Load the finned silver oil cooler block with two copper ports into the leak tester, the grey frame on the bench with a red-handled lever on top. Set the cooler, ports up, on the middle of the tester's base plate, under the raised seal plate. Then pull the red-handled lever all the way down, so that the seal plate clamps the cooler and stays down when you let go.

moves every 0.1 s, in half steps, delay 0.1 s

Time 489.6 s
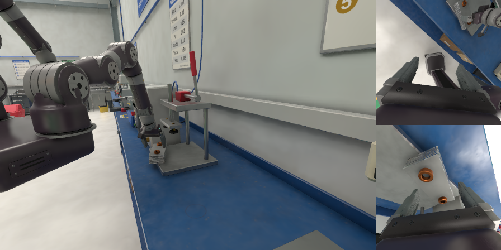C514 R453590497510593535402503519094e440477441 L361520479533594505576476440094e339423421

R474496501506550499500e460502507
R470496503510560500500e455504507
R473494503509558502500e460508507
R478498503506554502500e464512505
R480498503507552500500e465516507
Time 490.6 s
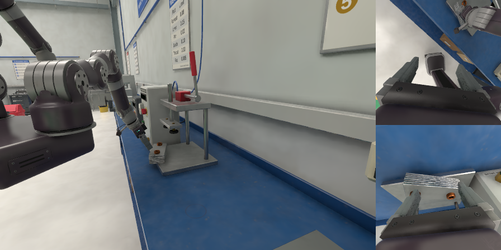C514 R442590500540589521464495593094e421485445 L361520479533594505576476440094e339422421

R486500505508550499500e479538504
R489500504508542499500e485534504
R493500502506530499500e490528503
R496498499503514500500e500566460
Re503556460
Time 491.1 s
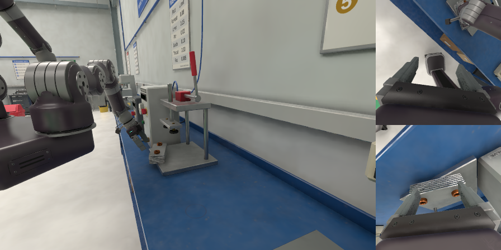C514 R440590502546588511496490599094e417492446 L361520479533594505576476440094e339423421

Re504554461
R500498497e504554461
R500498497500502500500
hold
R500500497
R505516496497500500500
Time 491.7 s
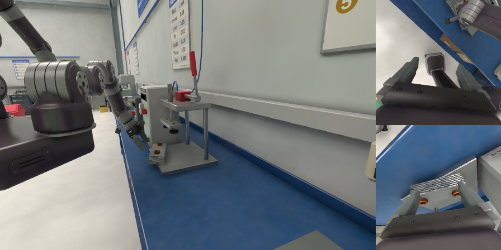C514 R440590502547588510497490599094e417492446 L361520479533594505576476440094e339423421

R509536494493500500500
R515554494488500499500
R519560494486500499500
R519542494490498500500
R518514496
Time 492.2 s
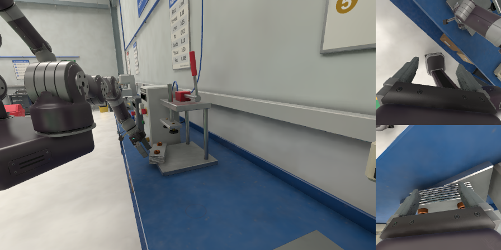C514 R443603501547588501497500600094e419510446 L361520479533594505576476440094e339423421

R518500496500496500500
R521498496501494498500
R532498497503490500500
R542498497502486501500
R546496495500480500500
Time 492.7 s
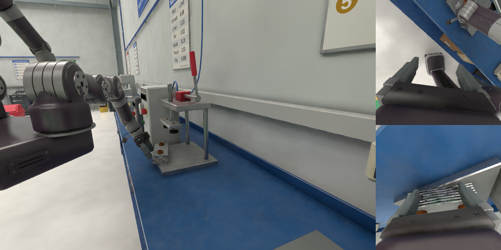C514 R450603501546588505489500599094e423506446 L361520479533594505576476440094e339423421

R548498493501474498500
R546498492501470498500
R543498492500470500500
R534496498500478500500
R525496503500490500500
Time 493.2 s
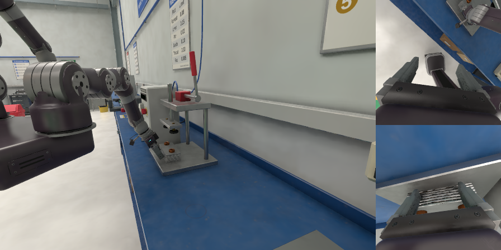C514 R461603500544588517464500593094e431499446 L361520479533594505576476440094e339423421

R516498502
hold
hold
R481482488
R460464480500498500500
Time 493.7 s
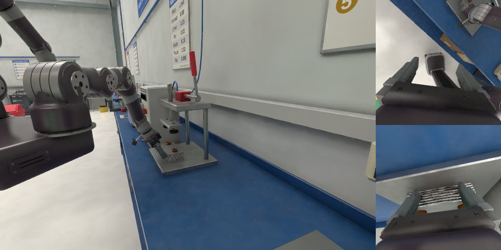C514 R461602500543588517463500593094e432497446 L361520479533594505576476440094e339423421

R446450472497484500500
R443442465495468504500
R457446468492456507500
R475460474490450507500
R485468476490448507500
